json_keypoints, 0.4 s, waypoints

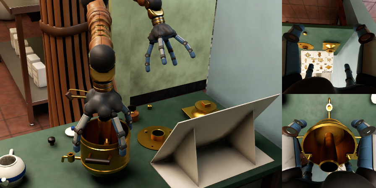R 638 -543 153, 0 0 -100, 18 98 0, 187, tips 0 -103 179, 103 0 179, 0 103 179, -103 0 179. L 447 69 164, 54 -18 -82, -33 85 -41, 195, tips 0 110 179, 110 0 179, 0 -110 179, -110 0 179. Base. Camera 1418 -1290 908, -56 67 -48, 76 65 3
{"right": {"points": [637.9, -543.0, 272.7, 619.3, -644.6, 152.8, 657.0, -441.5, 152.7], "thumb": [0.0, -103.1, 179.1], "index": [103.1, 0.0, 179.2], "middle": [0.0, 103.1, 179.2], "ring": [-102.8, 0.0, 179.2]}, "left": {"points": [381.9, 90.9, 262.7, 411.3, 160.6, 120.3, 482.9, -22.5, 208.3], "thumb": [0.0, 109.8, 178.8], "index": [109.8, 0.0, 178.8], "middle": [0.0, -109.8, 178.8], "ring": [-109.8, 0.0, 178.8]}, "base": [0.0, 0.0, 0.000]}

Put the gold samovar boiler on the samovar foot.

{"right": {"points": [637.8, -543.0, 272.8, 620.4, -638.6, 152.9, 655.8, -447.5, 152.8], "thumb": [0.0, -98.6, 179.1], "index": [95.5, 0.0, 179.3], "middle": [0.0, 95.5, 179.3], "ring": [-95.3, 0.0, 179.3]}}
